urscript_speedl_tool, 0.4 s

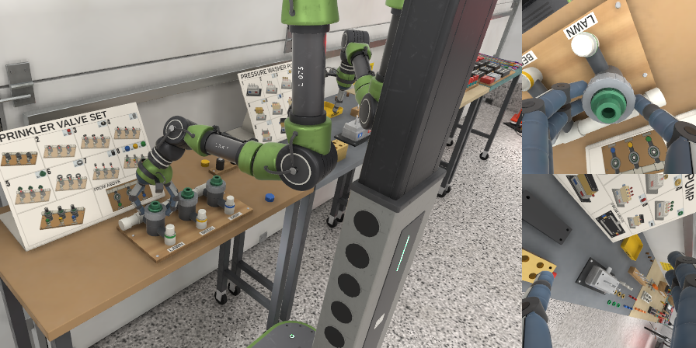R 332 531 1570, -8 71 70, -8 -71 70, 126, tips 0 -75 146, 12 74 147, -12 74 147. L -210 706 971, 0 100 0, -96 0 -26, 50, tips 0 35 145, 12 -32 146, -12 -32 147. Camera 792, 5 50 86, 99 -11 0

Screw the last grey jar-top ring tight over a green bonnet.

speedl(in_tool([-0.001, 0.000, 0.000, 0.00, 0.00, 0.00]), a=5) # right
rq_move(0) # right
set_thumb([0.000, 0.000, 0.000]) # right
set_index([0.000, 0.000, 0.000]) # right
set_middle([0.000, 0.000, 0.000]) # right
speedl(in_tool([0.001, -0.003, 0.002, 0.00, 0.01, 0.68]), a=5) # left
rq_move(185) # left
set_thumb([0.000, 0.000, 0.000]) # left
set_index([0.000, 0.000, 0.000]) # left
set_middle([0.000, 0.000, 0.000]) # left
